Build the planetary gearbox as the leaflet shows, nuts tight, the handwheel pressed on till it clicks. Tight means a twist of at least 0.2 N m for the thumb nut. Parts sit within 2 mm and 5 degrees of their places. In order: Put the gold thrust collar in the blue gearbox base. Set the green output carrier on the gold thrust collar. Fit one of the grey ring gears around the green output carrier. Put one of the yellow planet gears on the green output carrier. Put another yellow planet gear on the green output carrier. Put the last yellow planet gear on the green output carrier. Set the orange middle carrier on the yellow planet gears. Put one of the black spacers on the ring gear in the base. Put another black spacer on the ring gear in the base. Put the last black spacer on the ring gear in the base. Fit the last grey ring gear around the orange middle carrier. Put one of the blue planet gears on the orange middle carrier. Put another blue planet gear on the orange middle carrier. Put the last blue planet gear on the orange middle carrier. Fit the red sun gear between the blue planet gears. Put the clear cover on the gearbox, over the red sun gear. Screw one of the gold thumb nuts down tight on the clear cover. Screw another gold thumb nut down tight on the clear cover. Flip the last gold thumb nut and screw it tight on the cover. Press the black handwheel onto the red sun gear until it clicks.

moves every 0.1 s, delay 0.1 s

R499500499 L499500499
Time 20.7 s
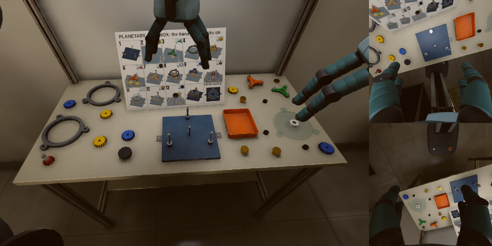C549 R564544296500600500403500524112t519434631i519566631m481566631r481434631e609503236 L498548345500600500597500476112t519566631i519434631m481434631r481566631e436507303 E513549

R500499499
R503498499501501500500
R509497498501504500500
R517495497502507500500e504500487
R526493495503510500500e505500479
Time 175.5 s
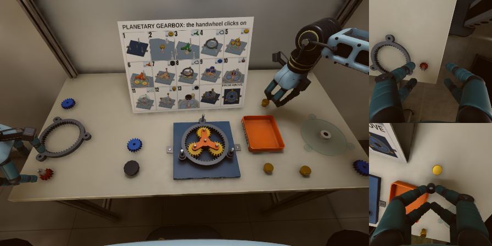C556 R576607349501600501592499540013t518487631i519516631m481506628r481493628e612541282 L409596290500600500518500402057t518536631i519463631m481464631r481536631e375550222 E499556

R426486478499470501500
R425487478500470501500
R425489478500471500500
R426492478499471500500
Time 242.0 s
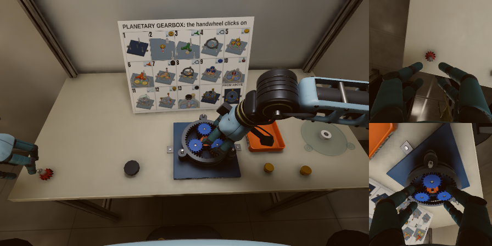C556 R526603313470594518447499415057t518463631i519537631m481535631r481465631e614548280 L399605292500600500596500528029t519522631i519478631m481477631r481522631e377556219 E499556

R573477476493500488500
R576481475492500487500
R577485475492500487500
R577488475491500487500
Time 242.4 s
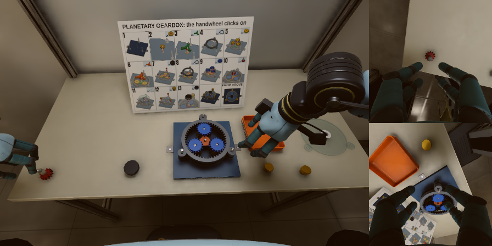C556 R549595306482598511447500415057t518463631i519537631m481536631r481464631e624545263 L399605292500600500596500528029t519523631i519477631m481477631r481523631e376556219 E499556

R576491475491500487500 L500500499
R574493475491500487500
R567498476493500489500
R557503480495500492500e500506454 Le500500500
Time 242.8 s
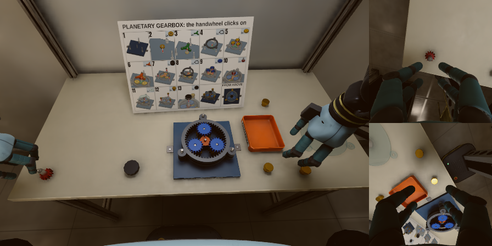C556 R573593298494600503447499415057t518463631i519537631m481536631r481464631e629545243 L399605292500600500596500528029t519523631i519477631m481477631r481523631e376556219 E499556

R538508486
R521512492
R508511496
hold
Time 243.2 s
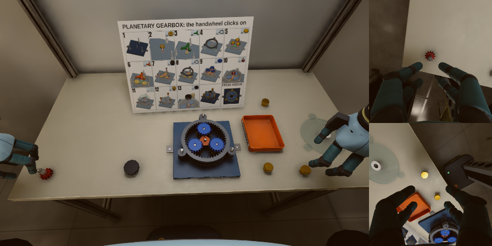C555 R585595294499600500447499415057t518463631i519537631m481536631r481464631e628546231 L399605292500600500596500528029t519523631i519477631m481477631r481523631e376556220 E499556

hold
hold
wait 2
L500505498
L500511496e502504496
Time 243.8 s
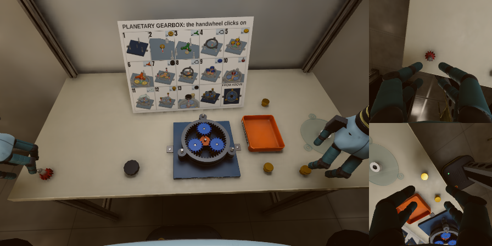C556 R586596294500600499447499415057t518463631i519537631m481536631r481464631e628546231 L399605292500600500596500528029t519523631i519477631m481477631r481523631e376556219 E499556

L500523494e503505493
L500533493e503504492
L501537494e502502495
L501535496e500497499
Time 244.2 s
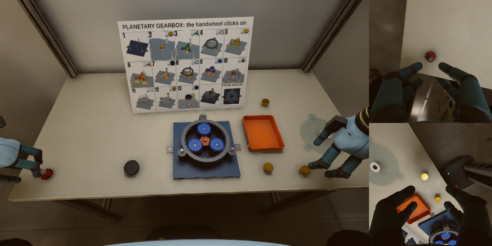C556 R586596294500600499447499415057t518463631i519537631m481536631r481464631e628546231 L399611291500600500596500528029t519523631i519477631m481477631r481523631e377558218 E499556

L500526498e499494502
L500518499e498492502
L500510499
L500505499
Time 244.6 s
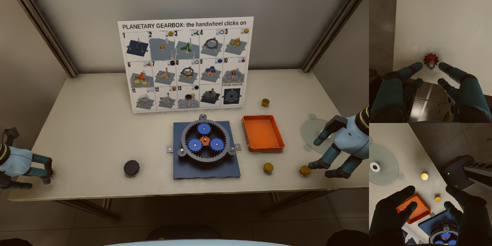C556 R586596294500600499447499415057t518463631i519537631m481536631r481464631e628546231 L399621290500600499596500528029t519523631i519477631m481477631r481523631e376556218 E499556

hold
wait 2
L500500500500501500500
L500501501
hold
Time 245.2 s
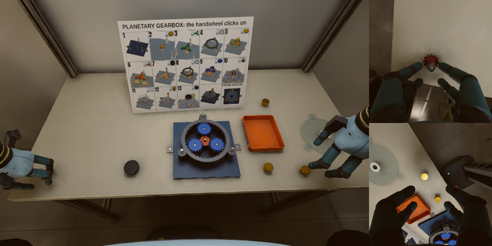C556 R586596294500600499447499415057t518463631i519537631m481536631r481464631e628546231 L399622290500600500596500528029t519523631i519477631m481477631r481523631e376555218 E499556

hold
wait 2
Lt500496500i500505500m500504500r500495500
hold
Li500505500m500504500r500494500
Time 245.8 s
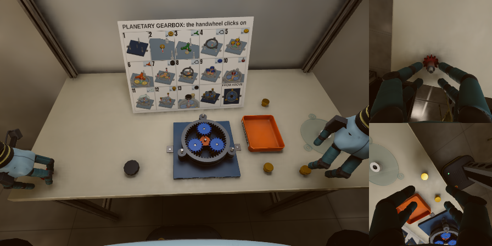C556 R586596294500600499447499415057t518463631i519537631m481536631r481464631e628546231 L399622291500600500596500527028t519522631i519478631m481477631r481522631e376555219 E499556

Lt500496500i500505500m500504500r500494500
Lt500496500i500505500m500504500r500495500
Li500505500m500504500r500495500
Lt500496500i500505500m500504500r500494500
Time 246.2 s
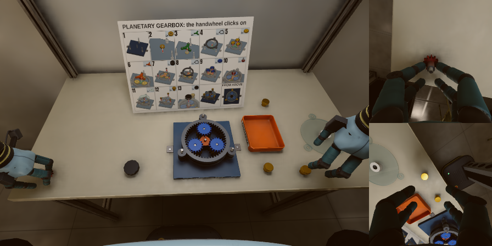C556 R586596294500600499447499415057t518463631i519537631m481536631r481464631e628546231 L399622291500600500596500527016t519517631i519484631m481482631r481516631e376555219 E499556

Lt500496500i500505500m500504500
Lt500498501i500501500m500504501
Lt500501500m500504500
Lt500498499i500504498m500501499r500497499
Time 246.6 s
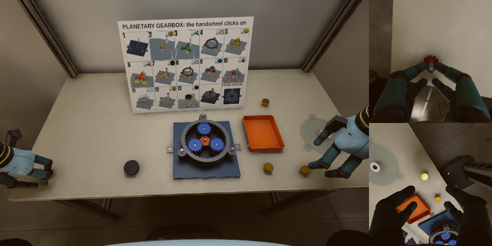C556 R586596294500600499447499415057t518463631i519537631m481536631r481464631e628546231 L399622291500600500596500527011t519514631i519487632m481487631r481510631e376555219 E499556

Lt500495498i500510496m500505497r500493497
Lt500491496i500514494m500509495r500488494
Lt500491496i500514494m500510495r500489494
L500495499m500508497r500492496
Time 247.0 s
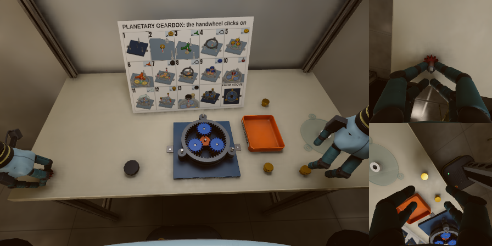C556 R586596294500600499447499415057t518463631i519537631m481536631r481464631e628546231 L399622291500600500596500527009t519514631i519488631m481491629r481505629e376555219 E499556

L501488499t500492497
L509478501501501500500
L523469503500503500500
L541465507500508500500
